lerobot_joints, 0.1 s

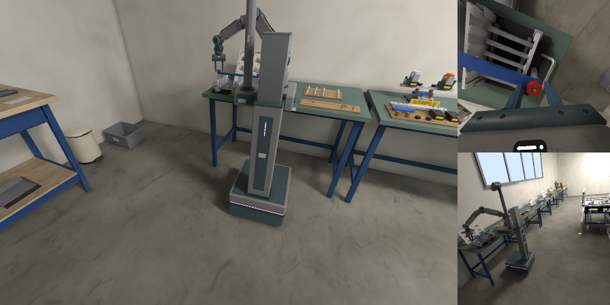R joints -34 56 39 76 -37 61 -122, 408 513 161, 0 0 -100, -36 93 0, 44. Torso joints 611. Base. Camera -1295 -133 569, 78 26 -57, 31 -95 0
{"j1.pos": -33.7, "j2.pos": 56.0, "j3.pos": 39.3, "j4.pos": 76.2, "j5.pos": -37.0, "j6.pos": 60.8, "j7.pos": -122.3, "grip.pos": 40, "t1.pos": 610.7, "forward.pos": 0.0, "left.pos": 0.0, "turn_left.pos": 0.0}

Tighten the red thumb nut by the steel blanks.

{"j1.pos": -33.1, "j2.pos": 56.5, "j3.pos": 40.6, "j4.pos": 76.1, "j5.pos": -38.3, "j6.pos": 61.3, "j7.pos": -128.7, "grip.pos": 40, "t1.pos": 610.7, "forward.pos": 0.0, "left.pos": 0.0, "turn_left.pos": 0.0}
